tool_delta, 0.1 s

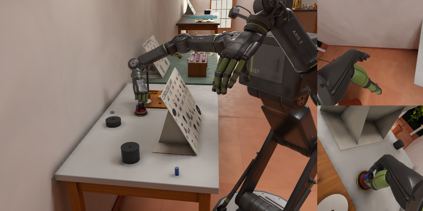R -104 651 1541, -3 100 2, 34 3 -94, 4, tips 15 32 125, 16 59 126, 7 44 68, -10 42 60, -21 40 54. L 189 272 769, 0 100 0, 82 0 58, 96, tips 15 12 123, 21 -106 124, 4 -106 125, -13 -107 122, -28 -104 102. Base. Camera 708, -1 40 92, 100 3 0

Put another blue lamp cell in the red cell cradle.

R500500504499500500496t501505498i500495499m500500500r500500500l500500500 L500500500 B500500500
